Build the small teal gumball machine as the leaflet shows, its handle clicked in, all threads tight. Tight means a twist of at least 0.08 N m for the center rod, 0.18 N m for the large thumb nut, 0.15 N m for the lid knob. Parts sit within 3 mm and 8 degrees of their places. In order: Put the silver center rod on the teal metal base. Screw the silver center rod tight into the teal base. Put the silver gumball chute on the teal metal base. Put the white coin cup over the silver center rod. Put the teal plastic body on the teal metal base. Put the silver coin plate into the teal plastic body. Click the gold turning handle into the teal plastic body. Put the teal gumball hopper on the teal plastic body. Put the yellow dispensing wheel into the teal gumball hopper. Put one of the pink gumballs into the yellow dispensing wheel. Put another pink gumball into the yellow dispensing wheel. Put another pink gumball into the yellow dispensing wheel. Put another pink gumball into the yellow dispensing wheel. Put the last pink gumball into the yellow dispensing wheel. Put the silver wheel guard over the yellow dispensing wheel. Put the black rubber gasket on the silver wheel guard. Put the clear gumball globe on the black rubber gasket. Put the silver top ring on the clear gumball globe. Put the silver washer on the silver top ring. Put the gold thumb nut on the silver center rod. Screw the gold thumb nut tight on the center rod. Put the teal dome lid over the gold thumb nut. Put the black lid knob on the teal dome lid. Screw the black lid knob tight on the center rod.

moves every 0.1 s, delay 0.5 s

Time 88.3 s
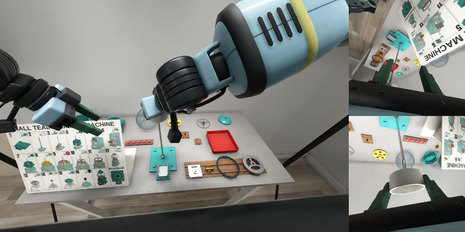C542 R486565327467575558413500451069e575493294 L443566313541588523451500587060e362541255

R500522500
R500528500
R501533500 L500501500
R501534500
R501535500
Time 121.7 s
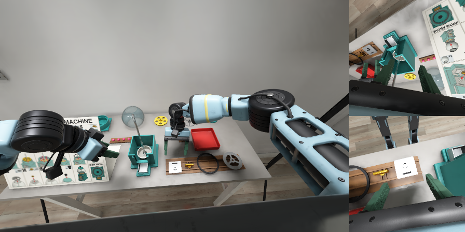C542 R502631323495587451400492495084e566553314 L441599310525591531423500564059e361548253

R499503497497499498500 L491500494499515501503
R499503498498499499500 L492501494499513501500
R500502498499499499500 L493501495499511502500
R500502499499500499500 L495500496499509501500
R500501499499500499500 L497499498499505500500
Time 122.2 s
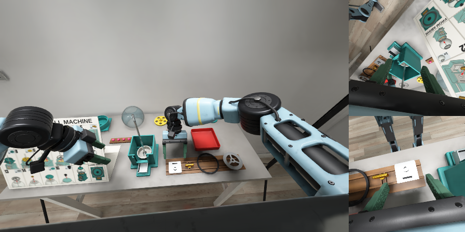C542 R502633321502584445400498493084e560556314 L436599306530593520445499583066e359548248

L499500499500502500500
L500500500500501501500
hold
hold
R500501500500500500503
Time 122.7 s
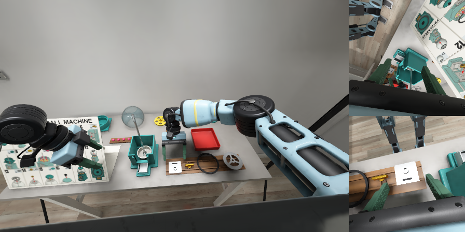C542 R501634320504582443400500492084e558558314 L433599304532594513461500592069e358548245

R500502499500500500493
R500504497
R501506495500500500489
R501507494
R501507494
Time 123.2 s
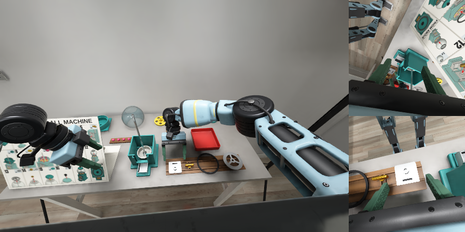C542 R501635320504582443400500492087e558558314 L433599304531594513462500593069e358548246

R501508494
R501509494
R500508495
R500506496500500500503
R500504497
